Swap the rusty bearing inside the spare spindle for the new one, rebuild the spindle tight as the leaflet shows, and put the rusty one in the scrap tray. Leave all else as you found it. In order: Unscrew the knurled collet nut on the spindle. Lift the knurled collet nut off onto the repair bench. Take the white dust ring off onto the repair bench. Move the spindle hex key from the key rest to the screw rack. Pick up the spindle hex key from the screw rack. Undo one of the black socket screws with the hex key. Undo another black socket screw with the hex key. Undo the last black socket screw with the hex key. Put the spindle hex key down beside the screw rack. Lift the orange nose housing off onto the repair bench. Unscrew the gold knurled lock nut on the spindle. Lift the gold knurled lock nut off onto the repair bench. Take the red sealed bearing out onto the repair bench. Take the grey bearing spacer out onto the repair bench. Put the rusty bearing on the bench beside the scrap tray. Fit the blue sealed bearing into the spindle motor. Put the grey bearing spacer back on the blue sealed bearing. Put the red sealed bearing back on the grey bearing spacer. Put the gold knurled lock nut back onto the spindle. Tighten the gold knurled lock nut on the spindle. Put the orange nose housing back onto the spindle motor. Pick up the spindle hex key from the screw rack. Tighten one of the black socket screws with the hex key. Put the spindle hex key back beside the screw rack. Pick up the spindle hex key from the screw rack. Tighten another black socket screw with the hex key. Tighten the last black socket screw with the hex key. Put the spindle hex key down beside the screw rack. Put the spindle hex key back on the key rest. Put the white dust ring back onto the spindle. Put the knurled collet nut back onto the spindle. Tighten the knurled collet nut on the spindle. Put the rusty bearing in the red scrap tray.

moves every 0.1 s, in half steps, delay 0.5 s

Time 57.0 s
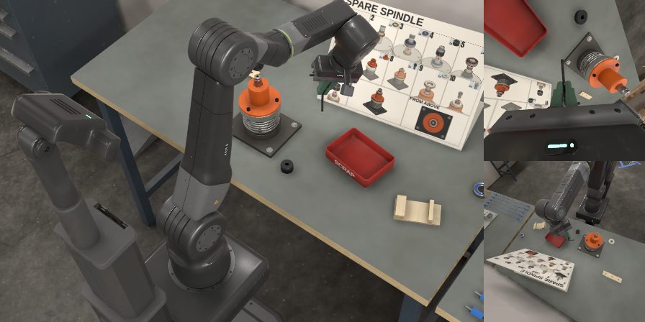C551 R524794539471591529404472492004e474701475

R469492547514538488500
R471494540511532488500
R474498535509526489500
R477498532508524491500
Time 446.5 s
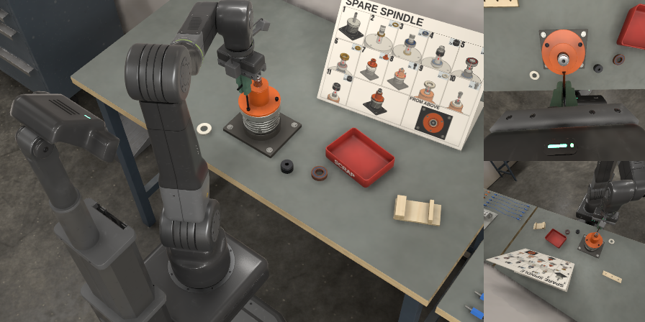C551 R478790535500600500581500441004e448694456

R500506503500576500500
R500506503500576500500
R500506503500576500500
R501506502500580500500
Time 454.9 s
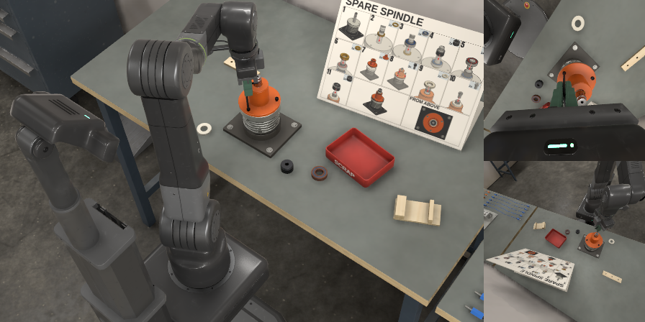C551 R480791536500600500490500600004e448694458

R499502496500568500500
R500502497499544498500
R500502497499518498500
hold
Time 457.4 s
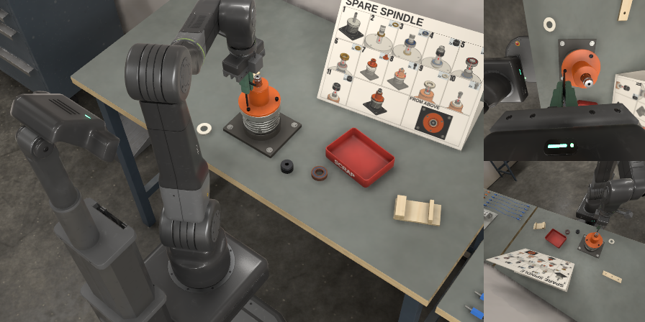C551 R480787534500600500551500586004e448694455

R518496503500402500500
R518498506499402498500
R518498509499402498500
R516498510500402500500
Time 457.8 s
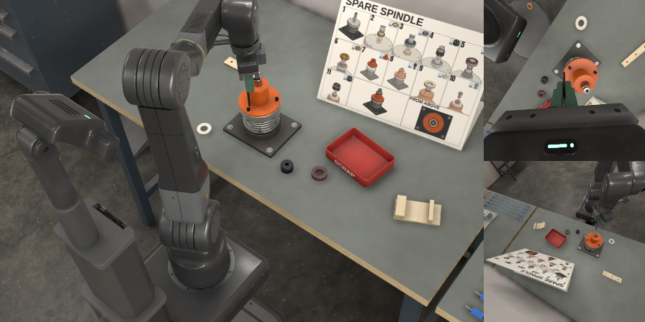C551 R482784532500600500482500598004e447694452

R513500510500402500500
R513502510500402500500
R513502510500402500500
R515502511500402500500
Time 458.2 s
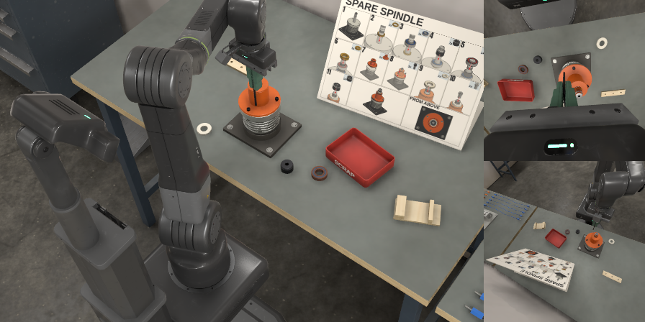C551 R486783532500600500421500561004e448694453

R513502512500400500500
R513502512500400500500
R513502512500402500500
R515504511502402499500
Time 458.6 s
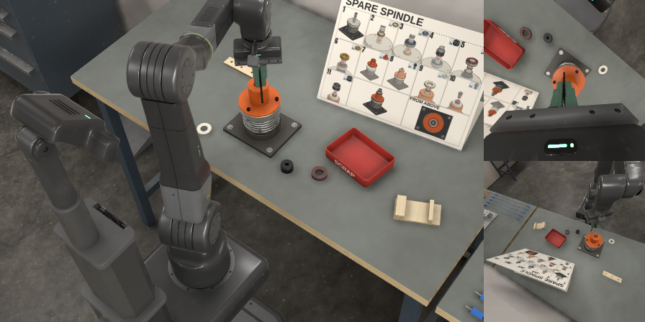C551 R489783534500600500400500493004e449694457

R515506511502402499500
R514508514500402500500
R513512515500406500500
R511518509500420500500
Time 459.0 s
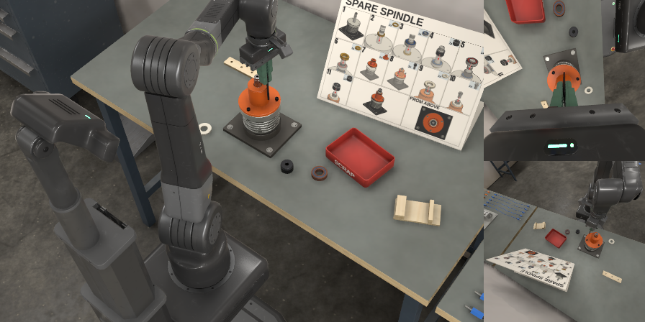C551 R492783537500600500425500434004e450694460

R507522505500442500500
R503516500500468500500
hold
hold
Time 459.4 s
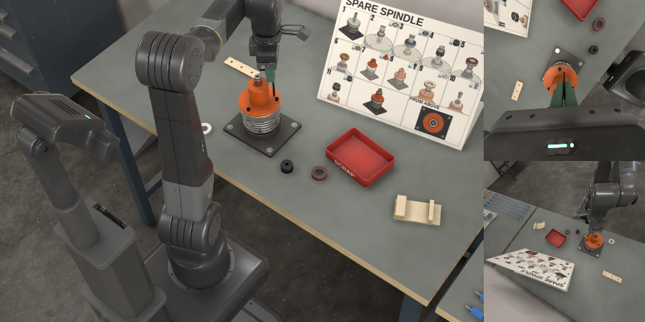C551 R495785540500600500497500400004e452695464

hold
hold
R500506500
R498512501
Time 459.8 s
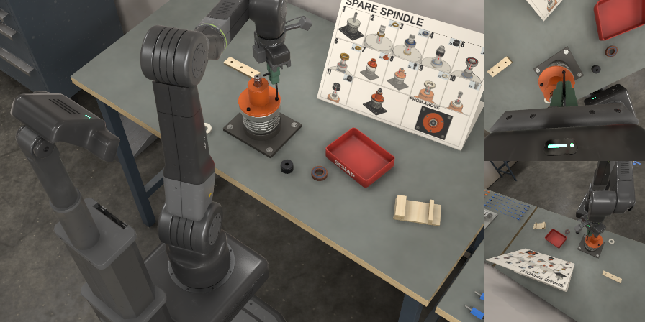C551 R497789542500600500540500409004e453696468

R498510501500508500500
R498508501500524500500
R498508501501560502500
R500508503501594502500
R501508504500612500500
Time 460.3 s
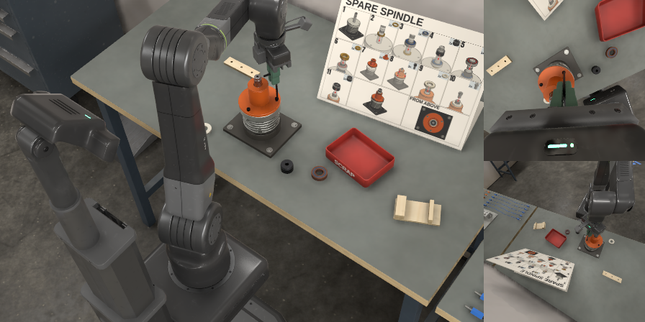C551 R497789542500600500541500409004e454696468

R501508504500616500500
R501508504500616500500
R503508503500616500500
R504508502500616500500
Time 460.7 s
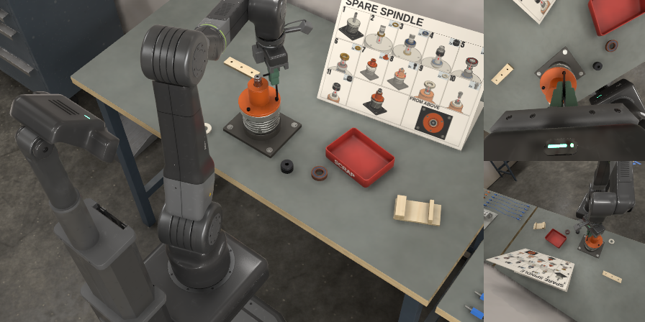C551 R497789542500600500528500404004e454696468

R504508502502616499500
R506508500502616499500
R506508500500616500500
R506508498500618500500
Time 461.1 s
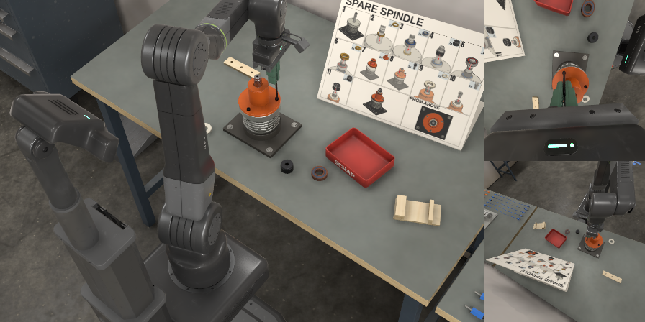C551 R497789543500600500441500419004e454696469

R506508498502618499500
R505508496502616499500
R505508496500616500500
R503508495500616500500
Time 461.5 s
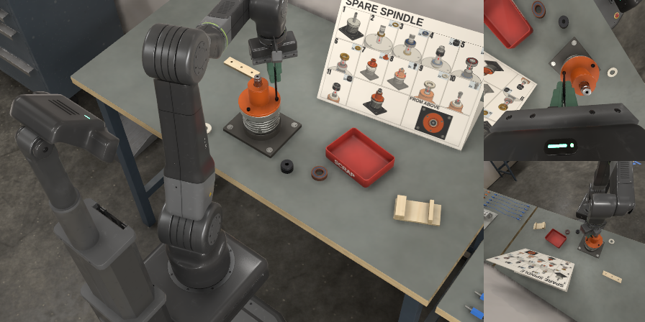C551 R498789544500600500400500491004e454696470

R502508493499616498500
R500508494499616498500
R499508493499616498500
R499508493500616500500
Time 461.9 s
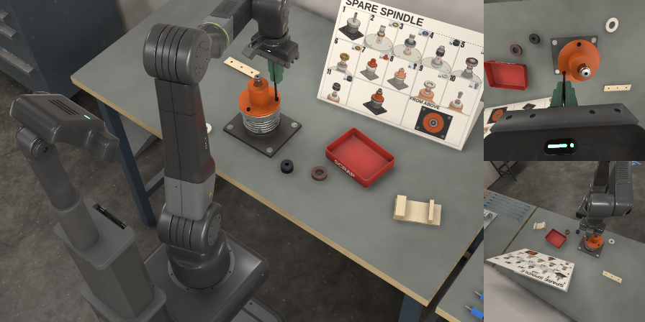C551 R499789543500600500428500570004e455696470

R498508494500616500500
R496508495499618498500
R496508495497616500500
R495508497500616500500
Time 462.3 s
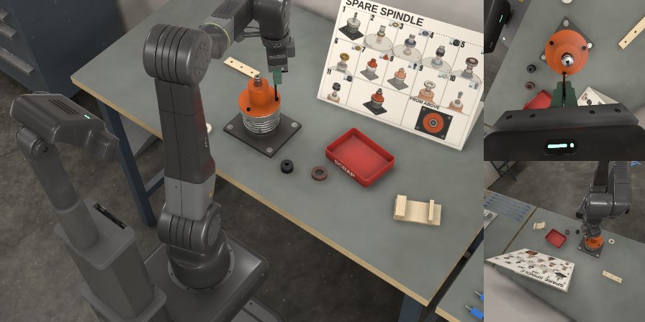C551 R499790543499600500495500600004e455696470

R495508497500608500500
R496508498500570500500
R499508498498526501500
hold
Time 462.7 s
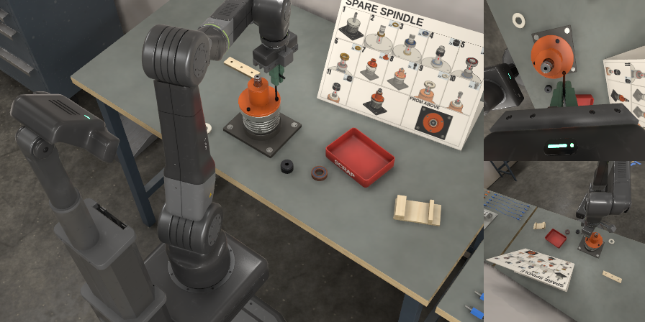C551 R499790542500600500579500561004e454696469

hold
R499500498
R499488498
R499468498500490500500
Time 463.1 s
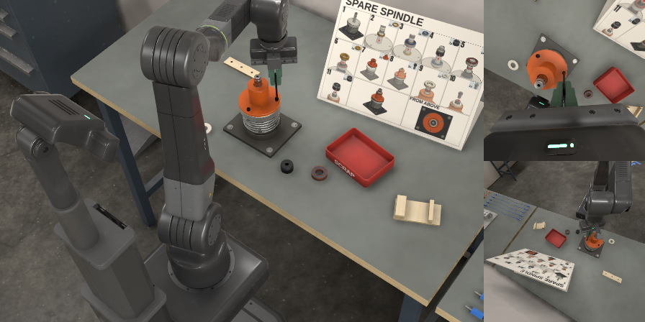C551 R498790541500600501600500494004e454696468

R502454499500472500500
R502468499500438500500
R503488500500406500500
R503498500500390500500
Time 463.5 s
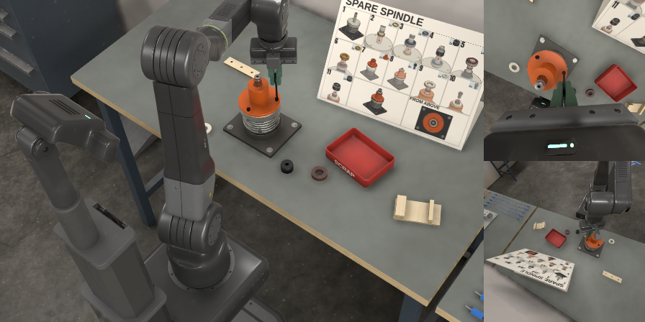C551 R498790541500600500600500492004e454696468

R504500502500388500500
R504500502500388500500
R503500503500388500500
R500498503500388500500
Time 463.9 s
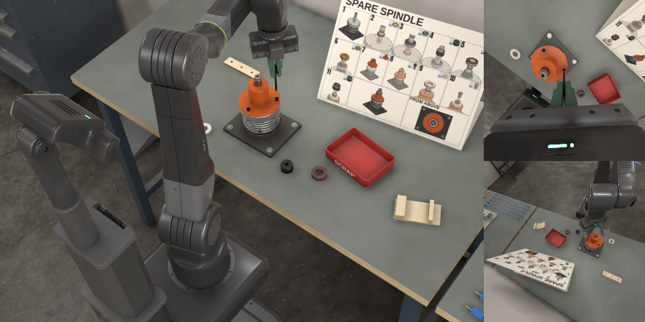C551 R498783541500600500597500525004e453695466

R500498503500386500500
R500500503500386500500
R500500503500388500500
R497500503500388500500
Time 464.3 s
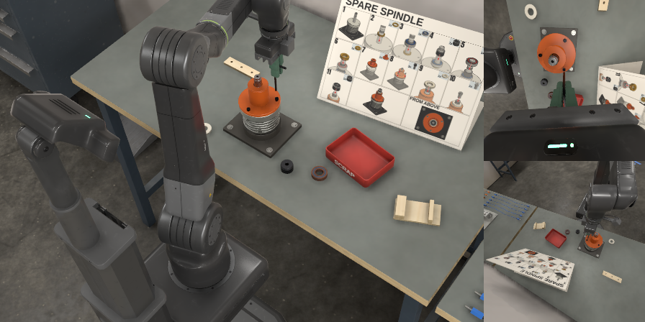C551 R499783542500600500546500589004e453696467

R496498501500386500500
R496500501500386500500
R496500501500388500500
R494500500500388500500
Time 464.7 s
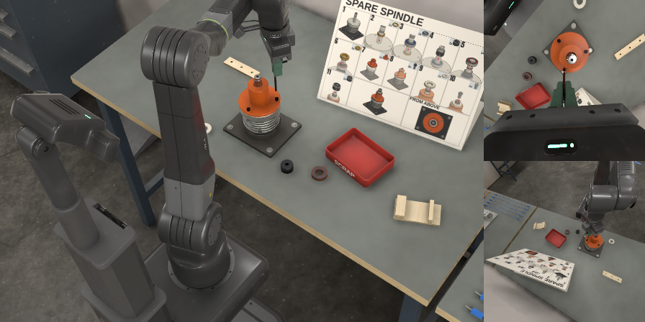C551 R499783543500600500465500594004e454696467

R496498498500386500500
R495498497500386500500
R495498497500388500500
R496500495500388500500
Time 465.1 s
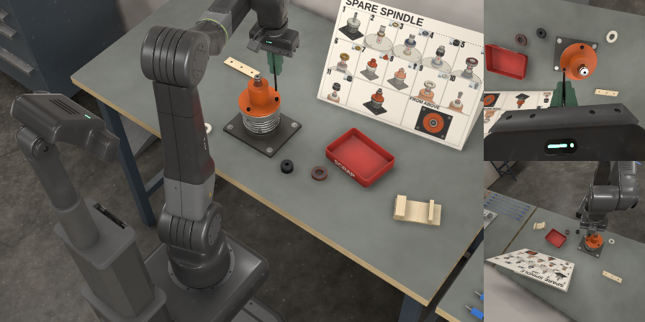C551 R498783544500600500407500536004e454696468

R498500494500386500500
R498498494502386499500
R498498494502388499500
R499498496500388500500
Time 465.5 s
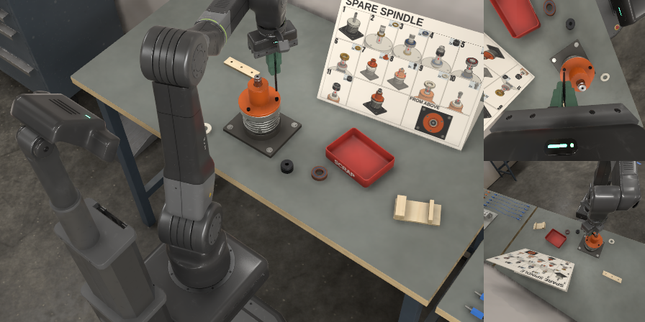C551 R497783544500600500411500454004e453696468

R500500494500386500500
R502500493500386500500
R502498493500396500500
R502498496500434500500
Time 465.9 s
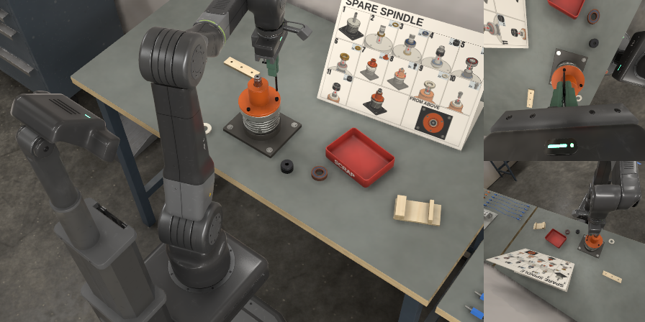C551 R497783543500600500475500403004e453695467

hold
R499500498500496500500
hold
R499504498
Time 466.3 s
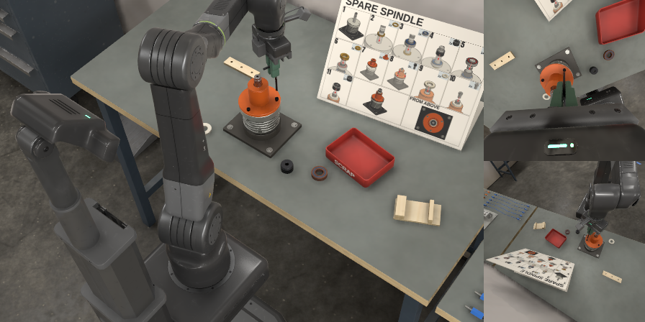C551 R497783542500600500555500417004e453695466

R499524498
R499542498
R500538500
R500522497
R500508497500508500500
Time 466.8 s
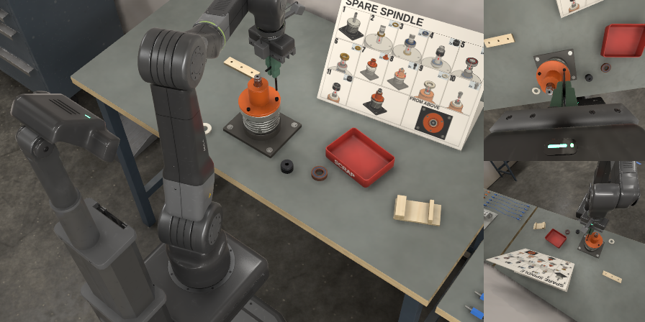C551 R497783542500600500570500429004e453695466

R499508498500522500500
R498508501498560501500
R498508501498594501500
R498508501498610501500
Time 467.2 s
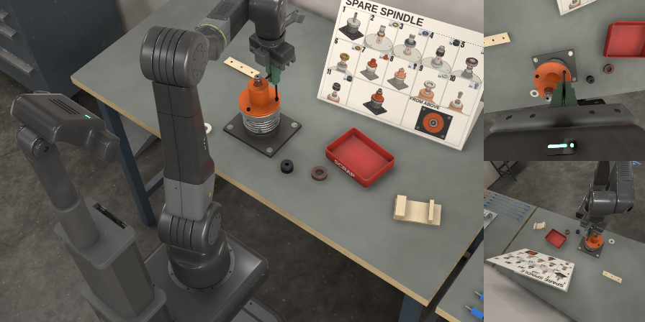C551 R497789542500600500570500429004e453696468

R500508503498614501500
R500508503498616501500
R500508503498616501500
R501508502500614500500
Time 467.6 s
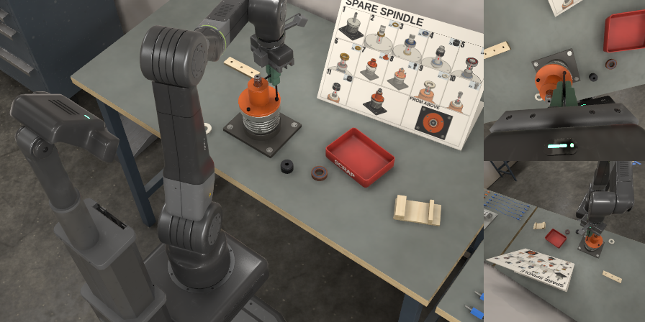C551 R497790542500600501554500416004e453696468

R501508502500614500500
R503508500500616503500
R504508502500616503500
R503508500498614501500
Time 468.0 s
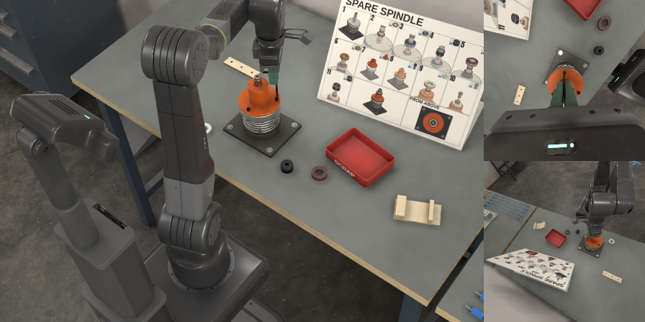C551 R497790543500600500474500403004e454696469

R503508500500614500500
R503508497501616502500
R503508497501616502500
R503508497500614500500
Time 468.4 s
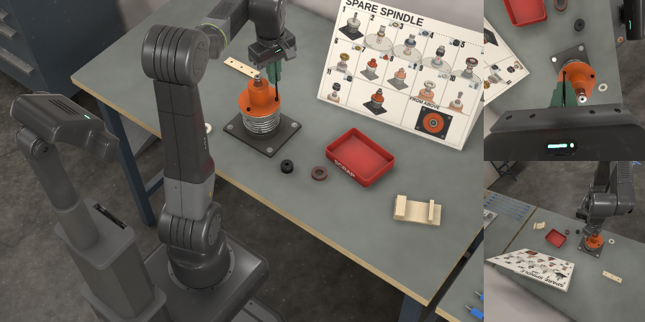C551 R497790544501600500416501446004e454696469

R502508496500614500500
R500508494502616499500
R500508494502616499500
R500508494500614500500
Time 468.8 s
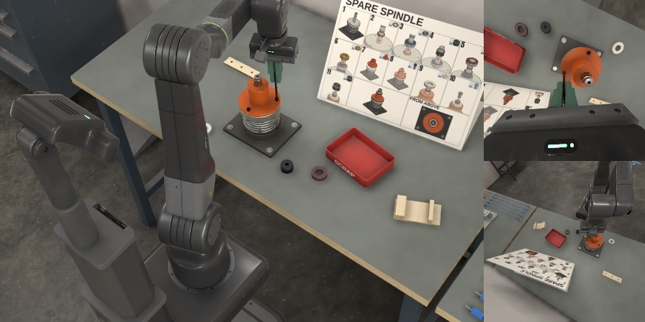C551 R498790544500600500407500537004e454696470

R500508494501614502500
R498508494500616500500
R498508494500616500500
R496508495500614500500
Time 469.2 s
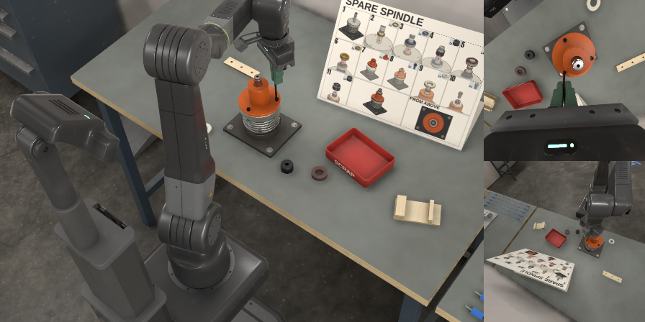C551 R499790543500600500466500594004e454696470

R496508495500614500500
R495508497499616498500
R496508498497608500500
R497508500498568501500
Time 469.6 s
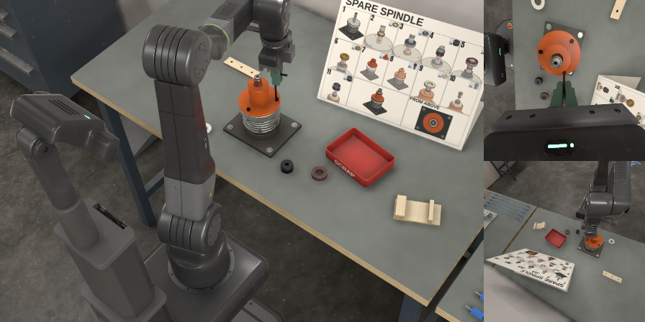C551 R499790542500600500548500588004e454696469

R499508498
hold
hold
R499500498
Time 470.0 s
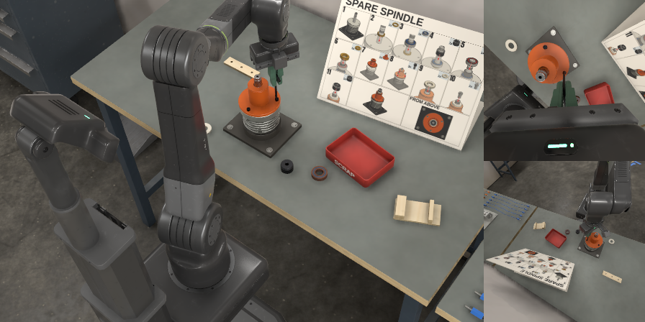C551 R498790541500600501598500522004e454696468

R499494498
R500492500499490498500
R502494499500474500500
R502498499500438500500
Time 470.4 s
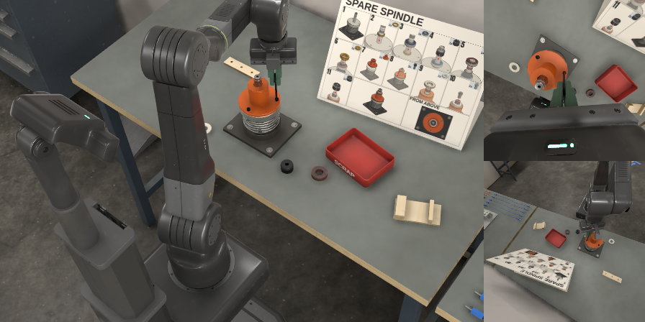C551 R498790541500600501600500493004e454696468

R504500499500406500500
R503500500500390500500
R504500502500388500500
R503498503500388500500
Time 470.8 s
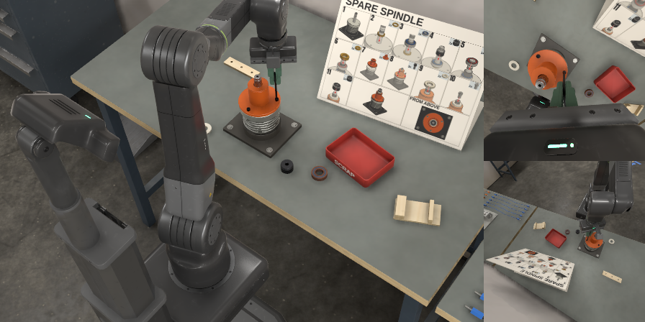C551 R498789542500600500600500498004e454696468

R501498502500388500500
R501500502500386500500
R500500503500386500500
R500500503500388500500
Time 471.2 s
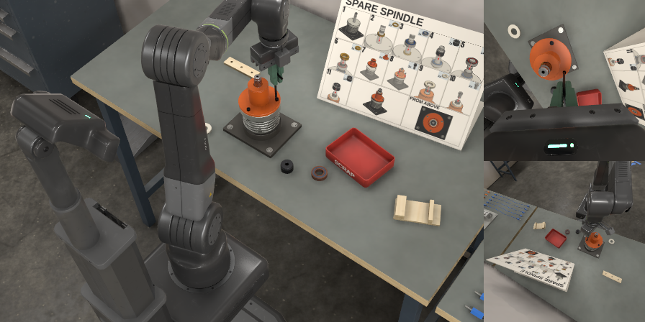C551 R498789542500600500584500554004e454696468

R498498501500388500500
R497498503500386500500
R497500503500386500500
R496500501500388500500
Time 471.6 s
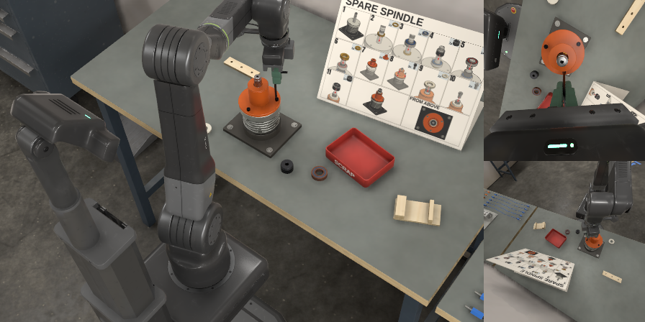C551 R499789542500600500516500599004e454696469

R496498501500388500500
R496498498500386500500
R496500498500386500500
R495500497500388500500
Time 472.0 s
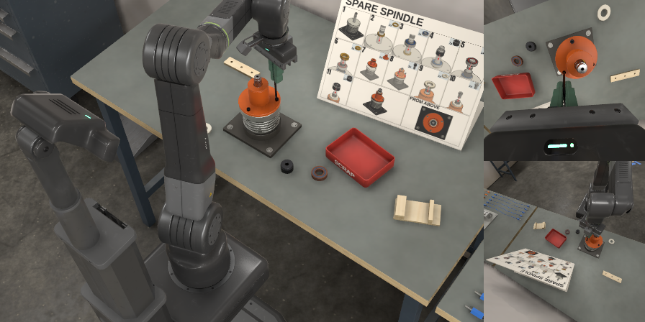C551 R498789543500600500429500571004e454696469

R495498497500388500500
R496498495500386500500
R498500494500386500500
R498500494500388500500
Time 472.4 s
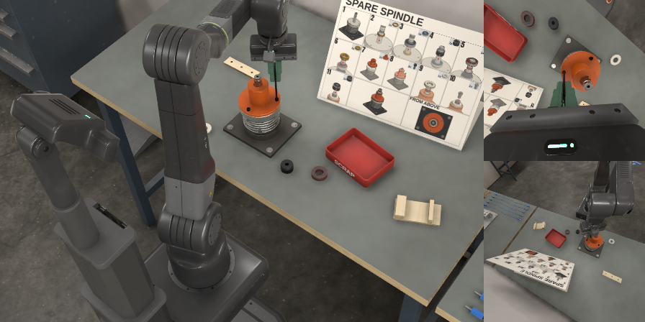C551 R498789544500600500400500494004e454696470

R498498494502388499500
R499498496502386499500
R500500494500386500500
R500500494500388500500
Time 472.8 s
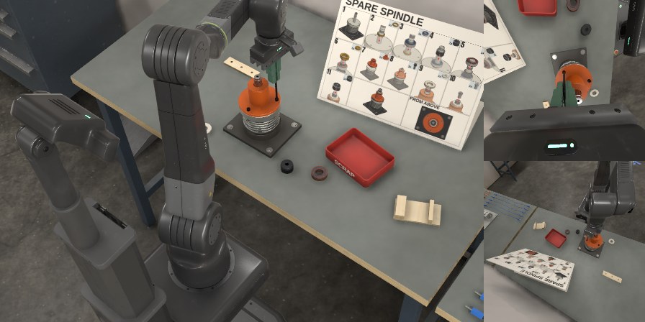C551 R497789543500600500438500422004e454696469

R502500496500396500500
R502498496500434500500
R500498497500474500500
hold
